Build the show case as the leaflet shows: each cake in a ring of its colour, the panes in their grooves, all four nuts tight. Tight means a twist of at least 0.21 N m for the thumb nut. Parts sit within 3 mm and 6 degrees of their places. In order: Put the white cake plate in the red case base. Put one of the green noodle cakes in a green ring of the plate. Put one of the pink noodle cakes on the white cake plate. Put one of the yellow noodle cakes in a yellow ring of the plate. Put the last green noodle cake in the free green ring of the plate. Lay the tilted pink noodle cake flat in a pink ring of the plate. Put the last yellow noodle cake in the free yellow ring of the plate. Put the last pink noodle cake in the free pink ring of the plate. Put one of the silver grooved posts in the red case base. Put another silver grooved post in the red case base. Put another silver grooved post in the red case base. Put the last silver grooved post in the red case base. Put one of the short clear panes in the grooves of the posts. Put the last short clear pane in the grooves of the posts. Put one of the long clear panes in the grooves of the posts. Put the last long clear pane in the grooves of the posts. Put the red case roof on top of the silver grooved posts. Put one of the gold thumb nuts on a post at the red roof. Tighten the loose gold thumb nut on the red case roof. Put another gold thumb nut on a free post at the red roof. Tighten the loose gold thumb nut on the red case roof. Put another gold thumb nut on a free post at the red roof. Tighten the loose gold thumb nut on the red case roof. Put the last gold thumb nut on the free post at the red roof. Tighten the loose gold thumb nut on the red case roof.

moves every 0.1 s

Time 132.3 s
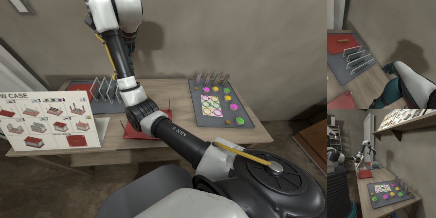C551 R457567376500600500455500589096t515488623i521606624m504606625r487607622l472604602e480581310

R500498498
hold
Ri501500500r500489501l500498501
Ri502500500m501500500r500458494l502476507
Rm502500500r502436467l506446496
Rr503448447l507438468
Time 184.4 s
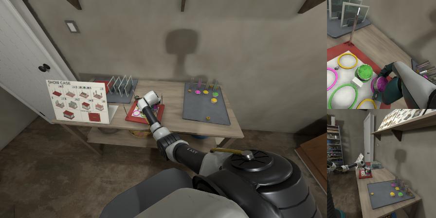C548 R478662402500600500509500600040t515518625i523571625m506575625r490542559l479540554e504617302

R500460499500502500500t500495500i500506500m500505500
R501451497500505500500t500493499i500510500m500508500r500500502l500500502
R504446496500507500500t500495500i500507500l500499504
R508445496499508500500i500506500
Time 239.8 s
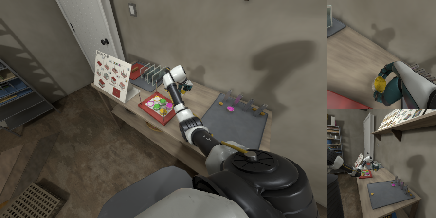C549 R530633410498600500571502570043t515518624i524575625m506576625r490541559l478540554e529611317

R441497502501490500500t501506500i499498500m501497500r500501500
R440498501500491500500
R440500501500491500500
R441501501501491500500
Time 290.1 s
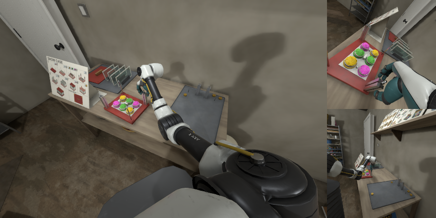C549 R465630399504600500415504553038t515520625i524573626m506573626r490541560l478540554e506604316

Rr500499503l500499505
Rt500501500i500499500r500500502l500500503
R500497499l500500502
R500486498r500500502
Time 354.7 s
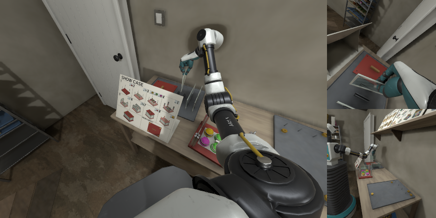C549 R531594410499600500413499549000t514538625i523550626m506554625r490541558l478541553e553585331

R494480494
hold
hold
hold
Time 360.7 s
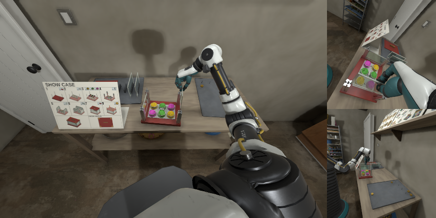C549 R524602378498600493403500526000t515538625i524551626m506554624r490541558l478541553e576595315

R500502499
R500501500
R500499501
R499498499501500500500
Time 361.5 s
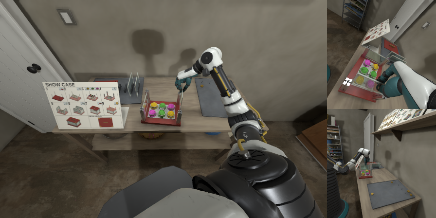C549 R524604378498600497403499525000t515538625i524551626m506554624r490541558l478541553e578595314

R500499497501500500500
hold
hold
hold
R499509498501500499500
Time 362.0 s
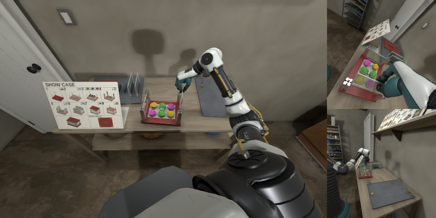C549 R524605378498600497403499525000t515538625i524551626m506554624r490541558l478541553e580595313

R499521498501500498500
R499528498
R499530499
R500531499
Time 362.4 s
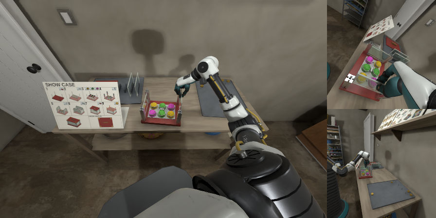C549 R524616378499600498403500525000t515538625i524551626m506554624r490541558l478541553e579599309

R500531499
R499528498
R500523498
R500517498
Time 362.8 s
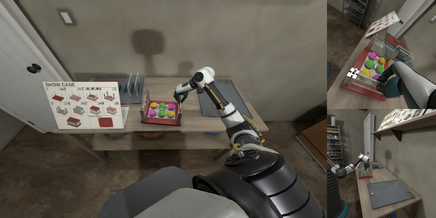C549 R524627378499600498403500525000t515538625i524551626m506554624r490541558l478541553e578604306

R500511498
hold
R499500499
hold
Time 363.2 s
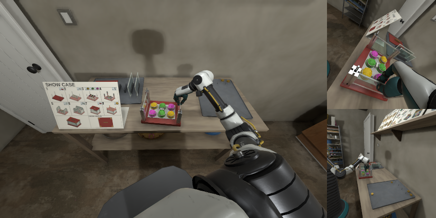C549 R524631378500600498403500525000t515539625i524551626m506554624r490541558l478541553e578606305

hold
hold
R498499499t501506498i500502500m500497499
Rt500502500i500500501m500499500
Rt500499500i500501500m500501500
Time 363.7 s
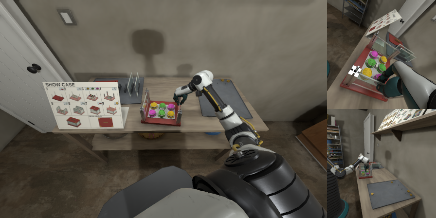C549 R524631378500600498403500525000t514538625i524552626m506555625r490541558l478541553e577606305

Rt500497500i500505501m500503500
Rt500495500i500505501m500506500
Rt501492499i500514501m500510500r500499503l501499502
Rt501495500i500508499m500505501r500499505l500499504
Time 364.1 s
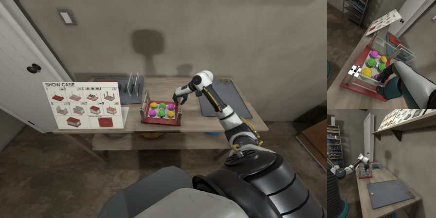C549 R524631378500600498403500525015t515532625i524561627m506562625r490541560l479540554e577606305

Ri500505499r500500504l500499503
Ri500500499r500501503
Rt500501500i500499499r500500502l500500502
R500496499r500500502
R500486499
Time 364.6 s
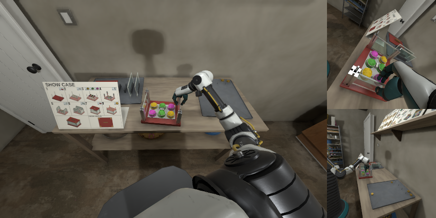C549 R524631378500600498403500525016t515531625i524562625m506562626r490541564l478540557e577606305

R501474501500499500500t500497500i500503500m500503500r500500502l501500502
R502467511
R503467523500499500500t500496500i500504500m500503500r500499501
R505469534i500502500m500502500l500499501
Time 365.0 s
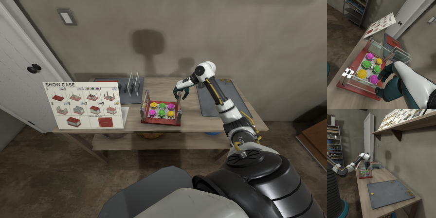C549 R525621381499600498403500524021t515529625i524565625m506565626r490541566l479540559e574602312

R507473539500501499500
R508480541500504498500
R509488541501506498500
R510497539502507499500
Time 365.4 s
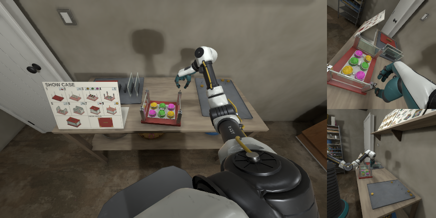C549 R529612399500600498404501528024t515527625i524566625m506566626r490540566l478539560e559595324

R510504535502507499500
R510511528502505499500
R508514523502503500500
R506514516502502500500
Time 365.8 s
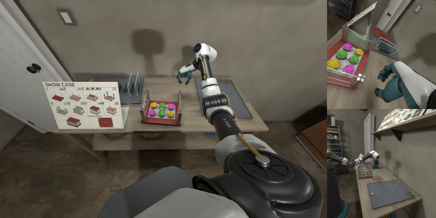C549 R533616412500600499406500535024t515527625i524566625m506566626r490540566l478539560e551587331

R503510509
R502505503
hold
hold
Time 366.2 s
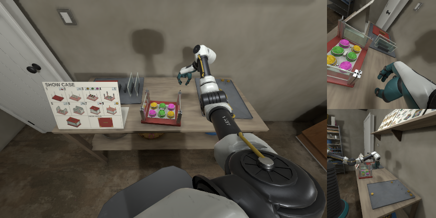C549 R534619415500600500407500536024t515527625i524566625m506566626r490540566l478539560e549585332

hold
hold
hold
B505500506
B512501518
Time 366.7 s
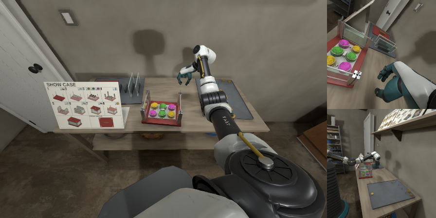C549 R533619416500600500407500536024t515527625i524566625m506566626r490540566l478539560e549585332

B521501531
B529502542
B536503550
R497500501 B541503557
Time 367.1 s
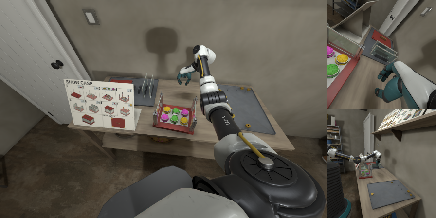C549 R533619416500600500407500536024t515527625i524566625m506566626r490540566l478539560e551585329

B543503561
B543504562
B542504560
B538503554
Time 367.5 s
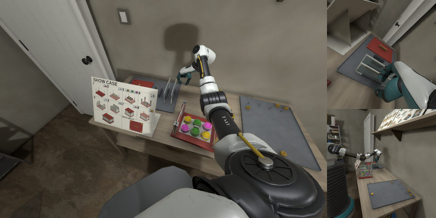C549 R533619415500600500407500536024t515527625i524566625m506566626r490540566l478539560e552585328

B533503547
B526502537
B518501525
B509500513
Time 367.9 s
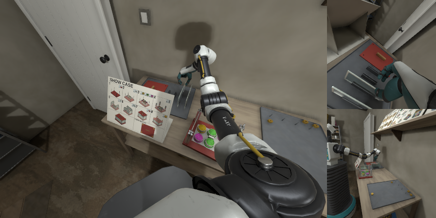C549 R534619415500600500407500536024t515527625i524566625m506566626r490540566l478539560e551585329

hold
hold
hold
hold
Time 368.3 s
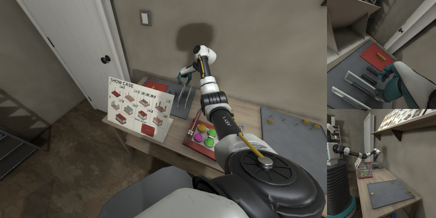C549 R534619415500600500407500536024t515527625i524566625m506566626r490540566l478539560e549585332

hold
hold
hold
hold
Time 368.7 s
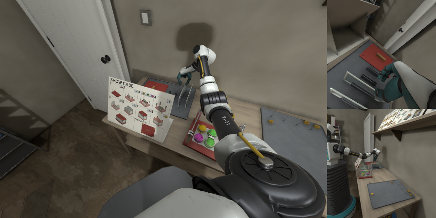C549 R534619415500600500407500536024t515527625i524566625m506566626r490540566l478539560e549585332

hold
hold
R499506496
R499513495500501500500
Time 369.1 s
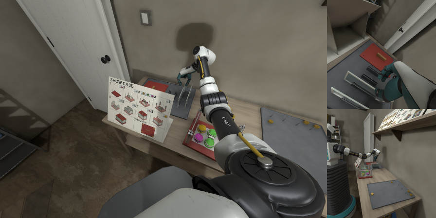C549 R533621415500600500407500536024t515527625i524566625m506566626r490540566l478539560e549586331

R500515495
R501511497
R501505498
R500501498
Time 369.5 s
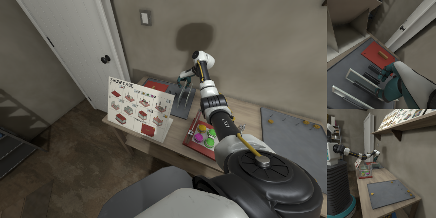C549 R534626415500600500407500537024t515527625i524566625m506566626r490540566l478539560e550588330

hold
R499498498
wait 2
R500508498t500504499i500499500m500498499
R500518499500501500500t500507499i500498500m500497499r500501498l501501498
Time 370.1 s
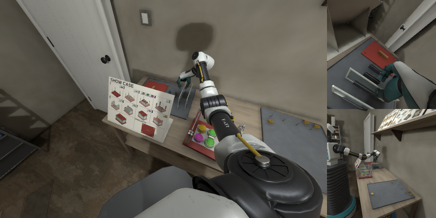C549 R534629415500600500407500537022t515529624i524566625m506566625r490540566l478539560e549588330

R500522498t500506500i500496500m500495500r500501500l501500500
R499518499i500496500
R499510498t500499500i500498500m500499500r500500501l500500501
Rt500504499i500498499m500498499r500500499l500500499
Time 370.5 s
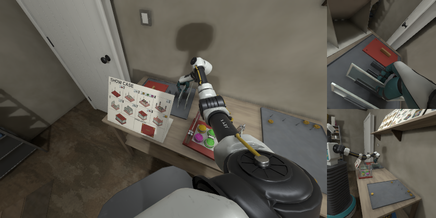C549 R534635415500600499407500538014t515533624i524562625m506562625r490541566l479539560e548590330

Rt500501500i500498500m500498500r500499500l500501500
Rt500504499m500498500r500500499l500500499
R500498498t500502501i500498501m500497501r500500501l500500501
Rt500503500i500496500m500496500
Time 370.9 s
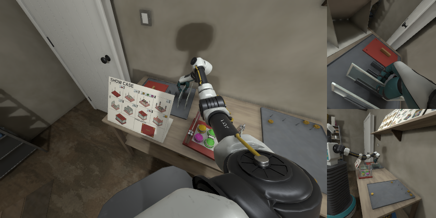C549 R534635415500600500407500538008t515536624i524560626m506559625r490540566l478539559e548590330

Rt500503501i500495500m500495500
Rt500504500i500494500m500495500
Rt500504500i500495500m500495500
Rt500504500i500496500m500497500
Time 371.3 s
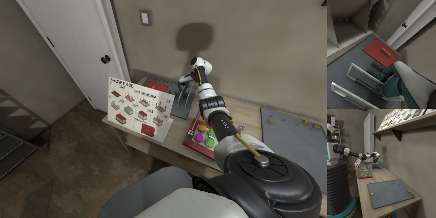C549 R534635415500600500407500538001t515538625i524554626m506554626r490540567l478539560e548590330

Rt500505498i499499499m500498499r500500499l500500499
Rt500508497i499498499m500498498r500500497l501500497
Rt500509497i499497499m500496498
Ri499495499m500495498r500500497
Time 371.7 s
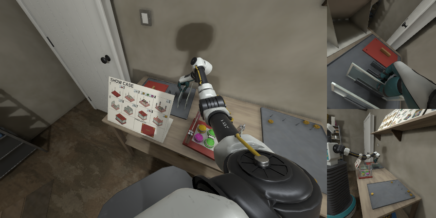C549 R534635415500600500407500538000t515540624i524554626m507554626r490540564l479539557e548590330

Rr500500497l500500497
R500492498
R500481499r500500497
R499470499501501500500t501509497i500496498r500501497l500501498
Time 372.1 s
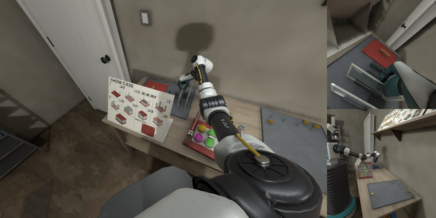C549 R534631415500600500407500538000t515539625i523553626m507553626r490540561l479539555e549589330

R498467498500503500500
R496465499500507500500
R493458503500512500500
R490455504500516499500
